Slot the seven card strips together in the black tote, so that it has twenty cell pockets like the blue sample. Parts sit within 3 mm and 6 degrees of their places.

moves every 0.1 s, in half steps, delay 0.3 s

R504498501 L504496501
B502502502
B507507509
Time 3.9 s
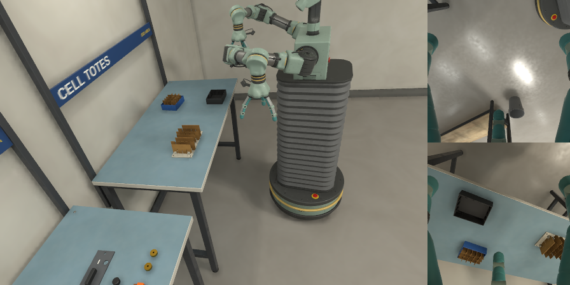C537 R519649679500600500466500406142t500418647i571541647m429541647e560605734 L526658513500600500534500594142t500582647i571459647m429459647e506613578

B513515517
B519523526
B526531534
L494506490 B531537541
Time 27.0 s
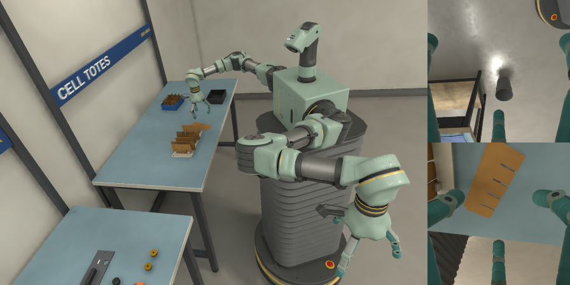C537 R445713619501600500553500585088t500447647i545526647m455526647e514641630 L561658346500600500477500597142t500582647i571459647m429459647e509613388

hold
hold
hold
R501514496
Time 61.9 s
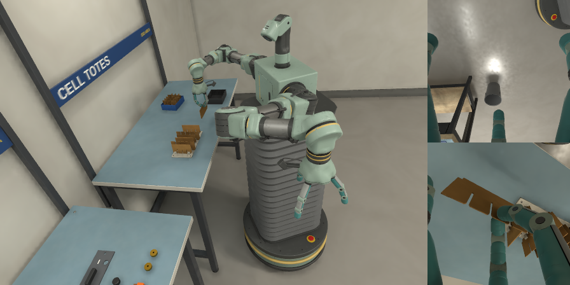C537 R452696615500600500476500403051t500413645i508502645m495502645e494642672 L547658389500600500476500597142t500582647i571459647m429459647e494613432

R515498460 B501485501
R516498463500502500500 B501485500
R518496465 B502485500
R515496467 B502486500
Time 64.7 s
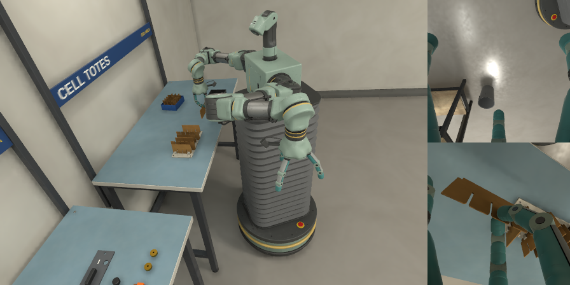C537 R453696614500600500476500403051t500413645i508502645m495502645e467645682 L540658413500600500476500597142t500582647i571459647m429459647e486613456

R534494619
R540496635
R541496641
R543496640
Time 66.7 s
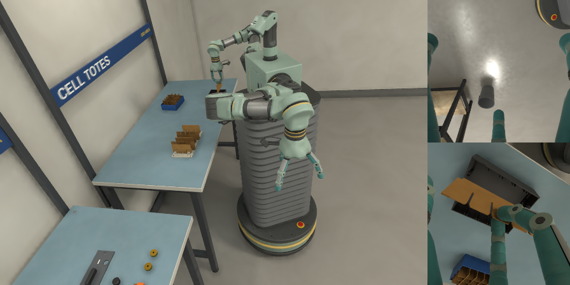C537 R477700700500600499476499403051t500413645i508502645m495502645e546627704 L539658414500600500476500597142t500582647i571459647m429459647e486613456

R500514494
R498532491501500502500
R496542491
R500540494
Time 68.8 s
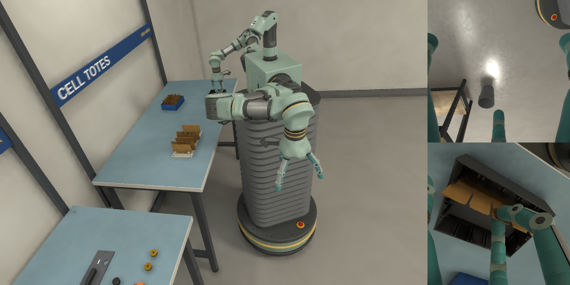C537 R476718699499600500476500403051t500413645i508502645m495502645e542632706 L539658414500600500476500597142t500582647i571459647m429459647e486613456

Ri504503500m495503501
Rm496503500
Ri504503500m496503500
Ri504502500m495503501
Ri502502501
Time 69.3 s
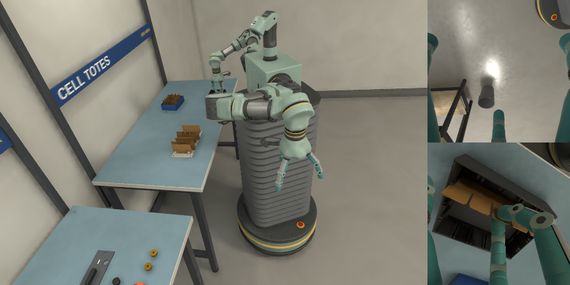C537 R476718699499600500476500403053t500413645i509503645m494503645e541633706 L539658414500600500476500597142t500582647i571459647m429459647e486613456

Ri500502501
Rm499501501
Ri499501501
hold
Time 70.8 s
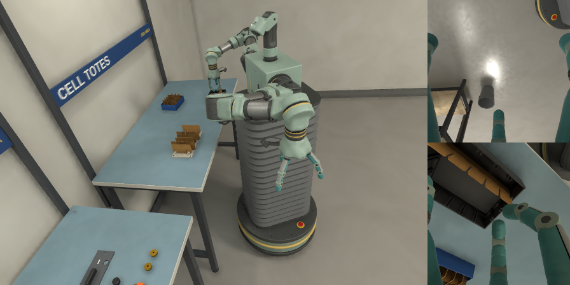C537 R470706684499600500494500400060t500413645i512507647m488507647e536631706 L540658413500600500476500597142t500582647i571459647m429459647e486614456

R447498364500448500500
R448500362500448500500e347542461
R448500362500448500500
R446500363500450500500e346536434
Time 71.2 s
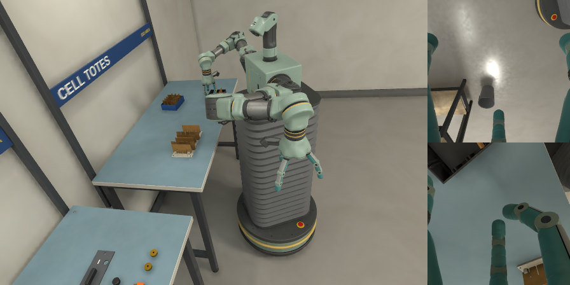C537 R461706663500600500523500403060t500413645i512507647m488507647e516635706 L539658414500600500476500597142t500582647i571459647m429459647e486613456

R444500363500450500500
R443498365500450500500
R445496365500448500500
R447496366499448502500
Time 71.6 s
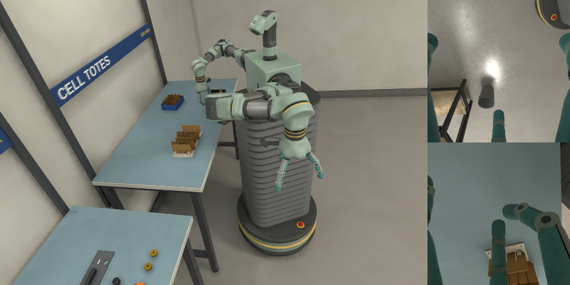C537 R451706640500600500551500414060t500413645i512507647m488507647e491642698 L539658414500600500476500597142t500582647i571459647m429459647e486613456

R447496364499448502500
R446496363500450500500e393500380
R445494365500450500500
R446496370500450500500
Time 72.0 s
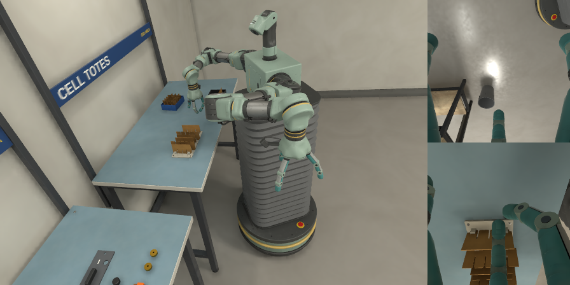C537 R442706617500600500574500433060t500413645i512507647m488507647e468647683 L539658413500600500476500597142t500582647i571459647m429459647e486613456

R451502375499452502500
R457512389499456502500
R470524419499468502500
R482528452498480501500
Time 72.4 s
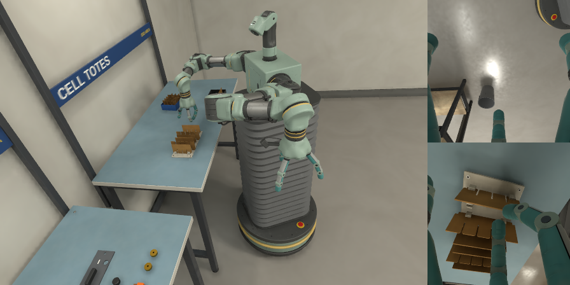C537 R432706594501600501590499457060t500413645i512507647m488507647e451647662 L539658413500600500476500597142t500582647i571459647m429459647e486613456

R491522479
hold
R500502500500500500500
hold
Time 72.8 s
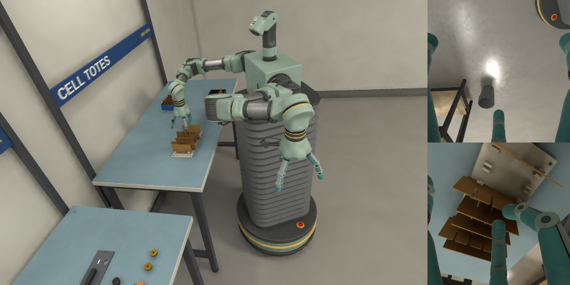C537 R426710579501600501597500477060t500413645i512507647m488507647e444648647 L539659413500600500476500597142t500582647i571459647m429459647e486613456

hold
hold
hold
hold
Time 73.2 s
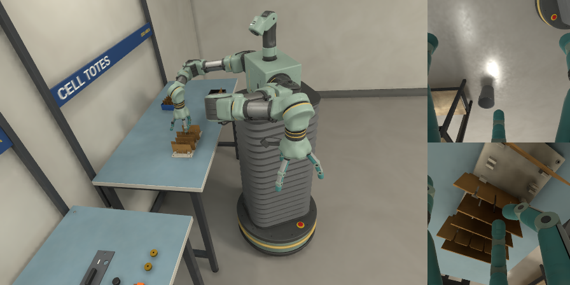C537 R425711578501600500598500478060t500413645i512507647m488507647e443649646 L540658413500600500476500597142t500582647i571459647m429459647e486613456

R503498505
hold
R501498504
hold
hold
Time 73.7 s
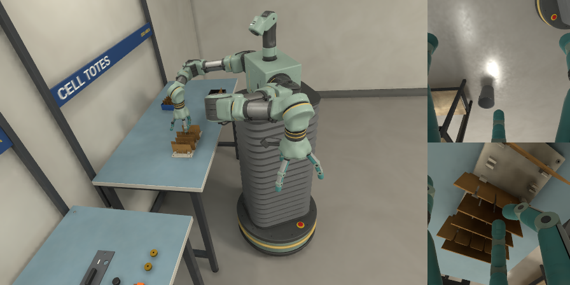C537 R425711578501600500598500478060t500413645i512507647m488507647e443649646 L540658413500600500476500597142t500582647i571459647m429459647e486613456

R502508507
R504518509500498500500
R505526512
R506524510
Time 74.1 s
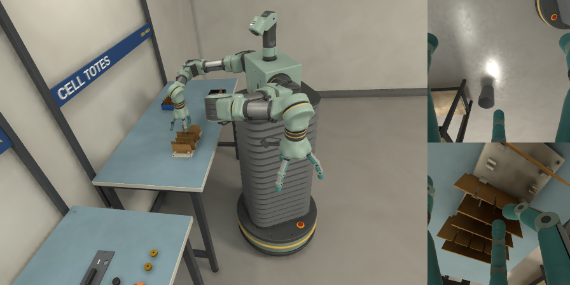C537 R425711578501600500598500478060t500413645i512507647m488507647e444649646 L539658413500600500476500597142t500582647i571459647m429459647e486613456

R505518505
R503508503
hold
hold
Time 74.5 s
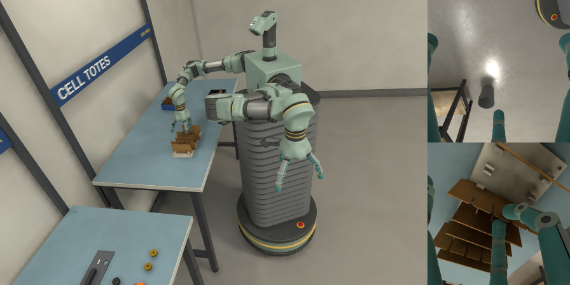C537 R426715579501600501598499479060t500413645i512507647m488507647e444651647 L539658413500600500476500597142t500582647i571459647m429459647e486613456

Ri494497498m507496498
Ri492495496m509495496
Ri492495496m509495496
Ri492495496m508496495
Ri491497495m510496494
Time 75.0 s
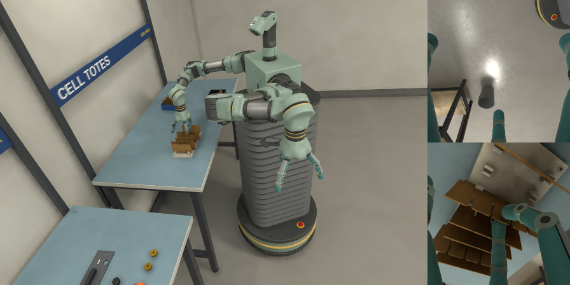C537 R426716579501600501598499479057t500413645i510506646m491505646e444651647 L539658413500600500476500597142t500582647i571459647m429459647e486613456

Rm511498494
Rm512499494
Rm513501494
hold
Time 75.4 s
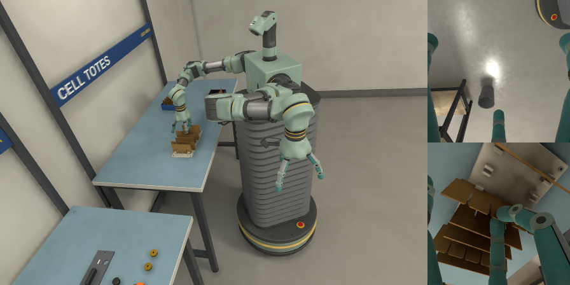C537 R426716579501600500598499479051t500413645i507502644m494501644e444651647 L539658413500600500476500597142t500582647i571459647m429459647e486613456

Rm513501494
hold
hold
R501472502
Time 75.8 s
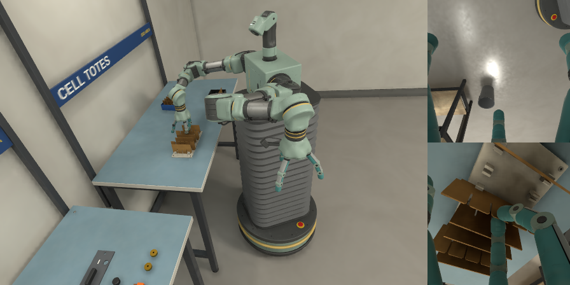C537 R426716579501600500598500479051t500413645i508502644m495502644e444651647 L539658413500600500476500597142t500582647i571459647m429459647e486613456

R501444502
R501406502
R508386510500502500500
R520400543500516500500
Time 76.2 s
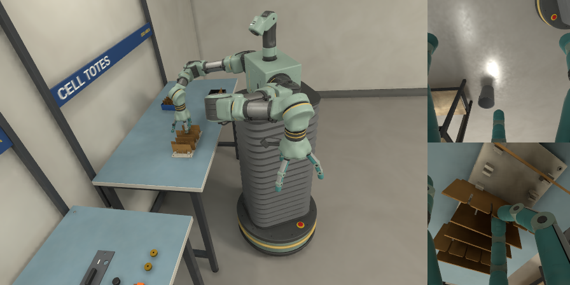C537 R426714579501600500598500479051t500413645i509502644m496502644e444651647 L539658413500600500476500597142t500582647i571459647m429459647e486613456

R534430584500532500500
R544462615501544498500
R550482631501548498500
R551494636501550498500
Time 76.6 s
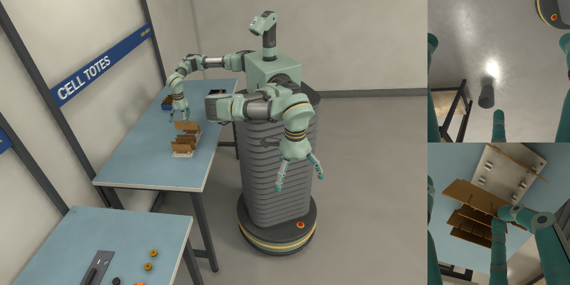C537 R428697585500600500596500471051t500413645i509502644m496502644e446640653 L539659413500600500476500597142t500582647i571459647m429459647e486613456

R551500634501550498500
R551500634501552498500
R552498632501550498500
R551498634501550498500
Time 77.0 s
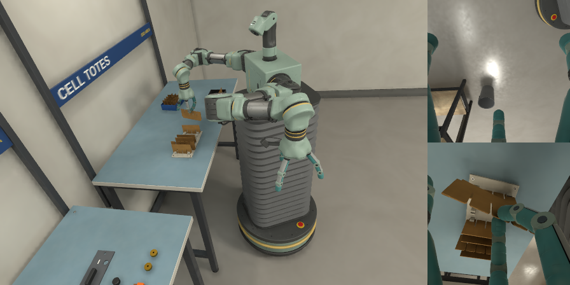C537 R435695604501600500586499449051t500413645i509502644m496502644e455640668 L540658413500600500476500597142t500582647i571459647m429459647e486613456

R551496634501550498500
R549498635501552498500
R551500636502552499500
R549502635502550499500
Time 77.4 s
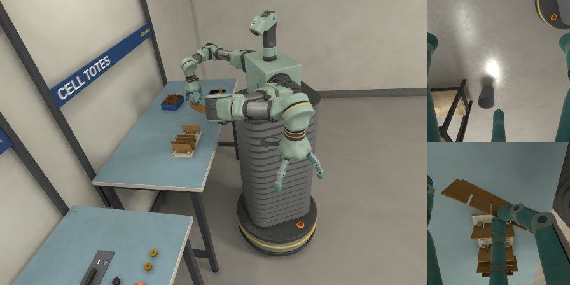C537 R443695626501600499567499426051t500413645i509502644m496502644e472641687 L539658413500600500476500597142t500582647i571459647m429459647e486613456

R549500633502550501500
R549498633501550498500
R552498632501552498500
R552496632501552498500
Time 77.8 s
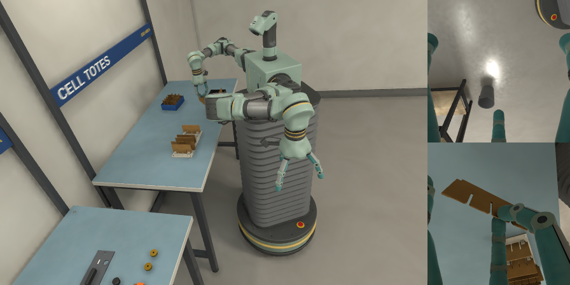C537 R451696649502600499543499410051t500413645i509502644m496502644e495639700 L540658414500600500476500597142t500582647i571459647m429459647e486613456

R552496632502550501500e612490514
R551494634502550501500
R550494631502550501500
R547500625501548498500
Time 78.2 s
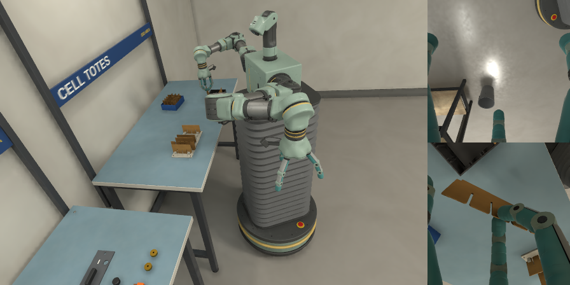C537 R459696671503600498514498401051t500413645i509502644m496502644e517636706 L539658414500600500476500597142t500582647i571459647m429459647e486613456

R543508611501542498500
R533522579501530498500e538506498
R519530544502518501500
R508524517
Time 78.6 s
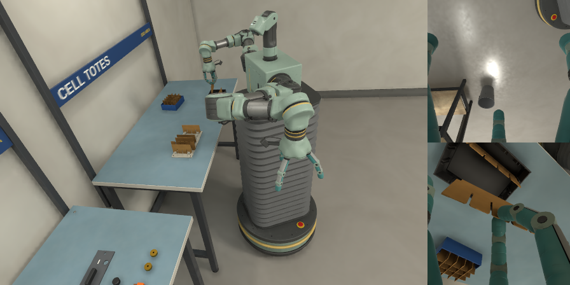C537 R467696693502600498486498401051t500413645i509502644m496502644e533634707 L540658414500600500476500597142t500582647i571459647m429459647e486613456

hold
R504502501
hold
hold
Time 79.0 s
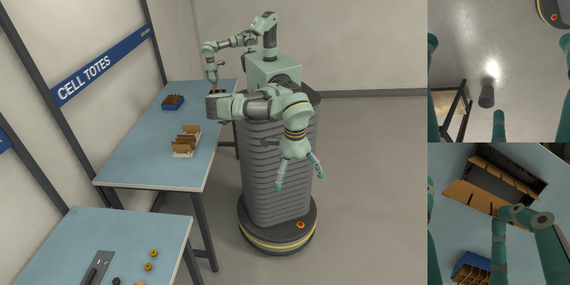C537 R469700701502600498475499403051t500413645i509502644m496502644e538635706 L539658414500600500476500597142t500582647i571459647m429459647e486614456

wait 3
R501496496
hold
hold
R503498497
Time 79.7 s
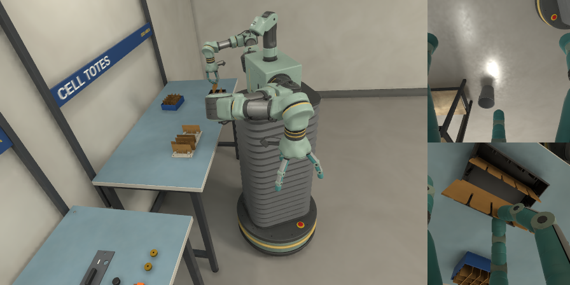C537 R470700701502600498475499403051t500413645i509502644m496503644e539635706 L539658414500600500476500597142t500582647i571459647m429459647e486613456

hold
R502498499
hold
R502508501499500498500
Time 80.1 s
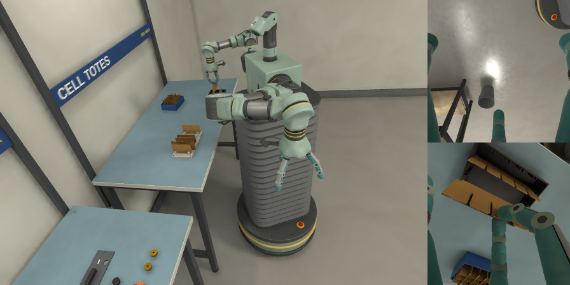C537 R470700701502600498475499403051t500413645i509502644m496503644e539635706 L539658414500600500476500597142t500582647i571459647m429459647e486613456

R499526498497502497500
R499540498497504497500
R499542498
R502532499
R502518499
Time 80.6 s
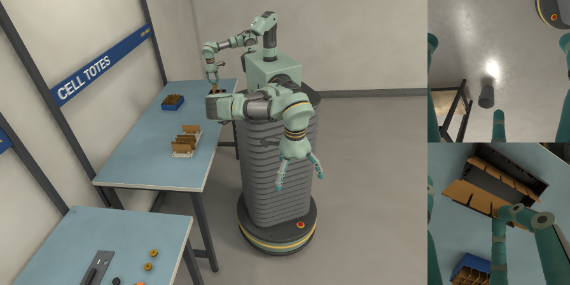C537 R470702700503600498475498403051t500413645i509502644m496503644e538636706 L539658414500600500476500597142t500582647i571459647m429459647e486613456

hold
hold
hold
R502504499
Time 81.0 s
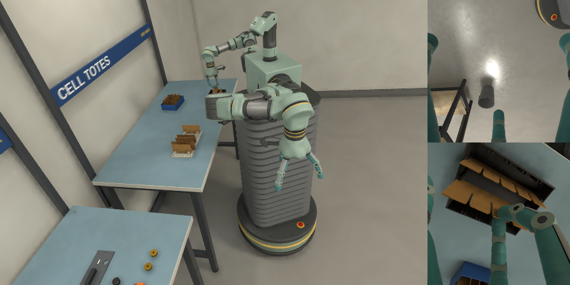C537 R469708700504600497474498404051t500413645i509502644m496503644e536637707 L539658414500600500476500597142t500582647i571459647m429459647e486613456

R502512501
R502524501
R500532500
R500536500
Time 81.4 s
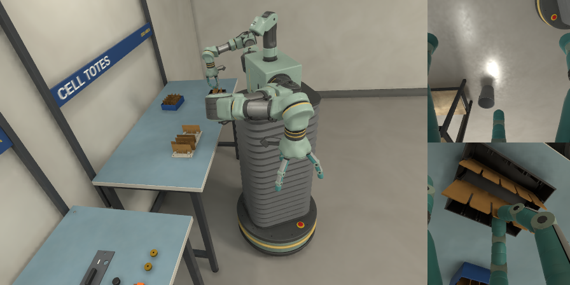C537 R469709700504600497474498404051t500413645i509502644m496503644e536637707 L539658414500600500476500597142t500582647i571459647m429459647e486613456

R501534502
R501524502
hold
hold
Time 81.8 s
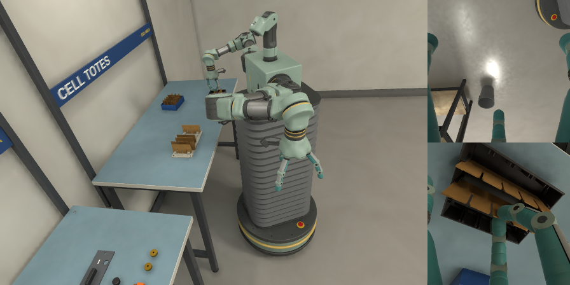C537 R469715700504600497474498404051t500413645i509502645m496503644e535638707 L539658414500600500476500597142t500582647i571459647m429459647e486613456

hold
R502498499
hold
Ri504503500m496503500
hold
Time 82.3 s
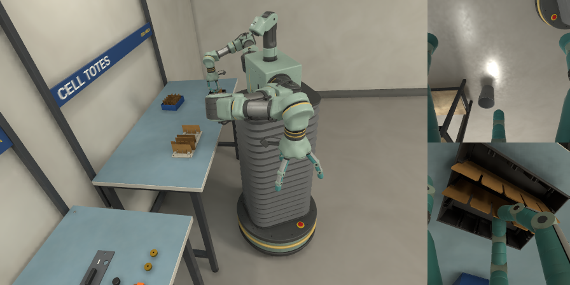C537 R469717701504600497473498404051t500413645i509502645m496503644e534639707 L539658414500600500476500597142t500582647i571459647m429459647e486613456

Ri504503500m496503500
Ri505502500m495503501
Ri502502501m495502502
Ri499501502
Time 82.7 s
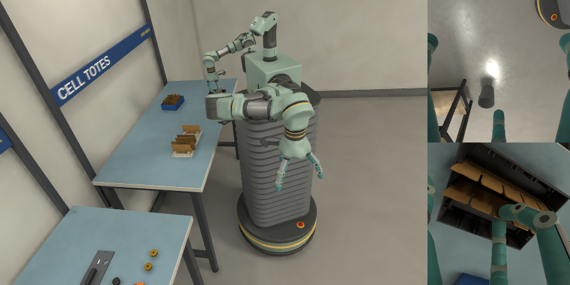C537 R469717701504600497474498404055t500413645i511504644m494504644e534639707 L539658414500600500476500597142t500582647i571459647m429459647e486613456

Ri497501501m498500502
Ri497500501
hold
hold
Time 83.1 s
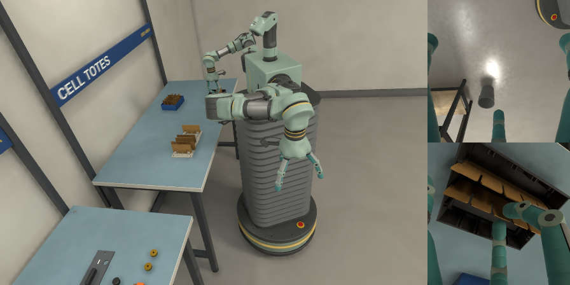C537 R469717701504600497474498404061t500413645i515506645m489507645e534639707 L539658414500600500476500597142t500582647i571459647m429459647e486613456

hold
R502472501e502502501
R500448494500498500500
R487434463500488500500
R477438425500476500500
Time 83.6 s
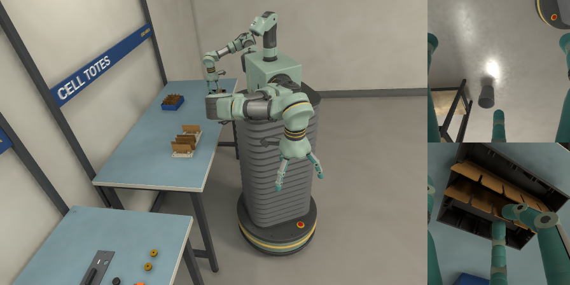C537 R469717701504600497474498404060t500413645i512506646m488507646e534639707 L539658414500600500476500597142t500582647i571459647m429459647e486613456

R465458391500466500500
R459476373499460502500
R458490364499458502500
R460496363498458501500
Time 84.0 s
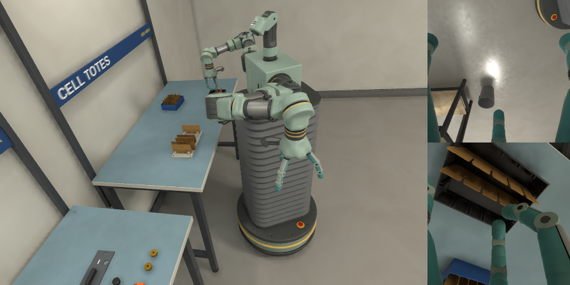C537 R465707691504600497484498401060t500413645i512506646m488507646e531637707 L540658414500600500476500597142t500582647i571459647m429459647e486613456

R460500363498456501500
R460502363499456502500
R457502360499456502500
R455500358499456502500e359512456
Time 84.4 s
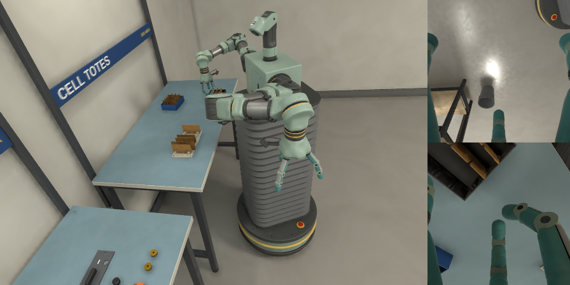C537 R459706672504600498505498400060t500413645i512506646m488507646e520638706 L539658414500600500476500597142t500582647i571459647m429459647e486613456

R457496358499456502500
R461494359499456502500e358502435
R463494362499458502500
R461494365499458502500
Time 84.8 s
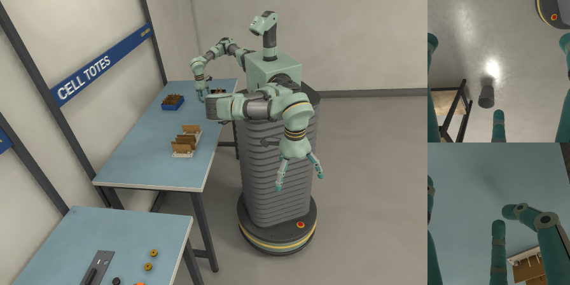C537 R451707648504600499531498405060t500413645i512506646m488507646e499640702 L539658414500600500476500597142t500582647i571459647m429459647e486613456

R461496367498456501500
R459498367498456501500
R456498364498456501500
R456498362499456502500
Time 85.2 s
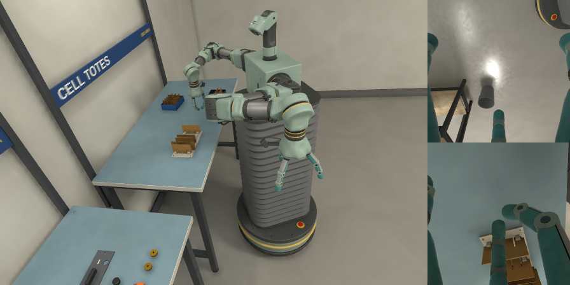C537 R444706625503600500553498415060t500413645i512506646m488507646e477641690 L539658413500600500476500597142t500582647i571459647m429459647e486613456

R457496360499456502500
R457496360499458502500e415492368
R457496360499458504500
R456496362499458504500
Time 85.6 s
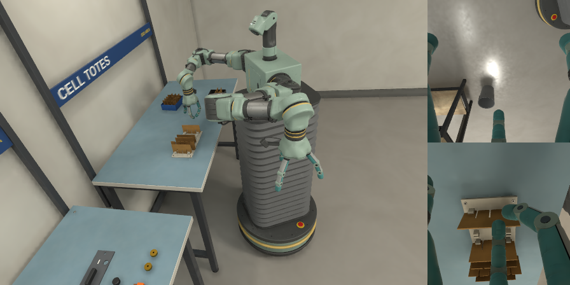C537 R436707603503600500573498432060t500413645i512506646m488507646e458642672 L539658413500600500476500597142t500582647i571459647m429459647e486613456

R456498362499456504500
R455498366499456502500
R459504375499458502500
R464510389498464501500
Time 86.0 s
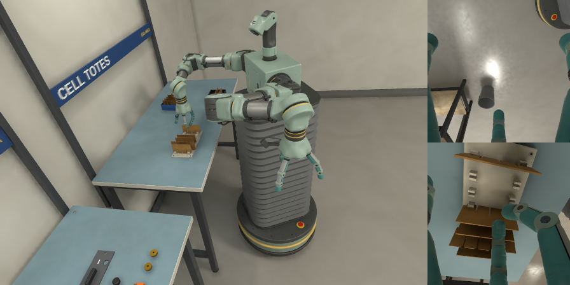C537 R429706579502600501588499452060t500413645i512506646m488507646e445640650 L539658413500600500476500597142t500582647i571459647m429459647e486613456

R476520421498474501500
R485526455498484501500
R494522482
hold
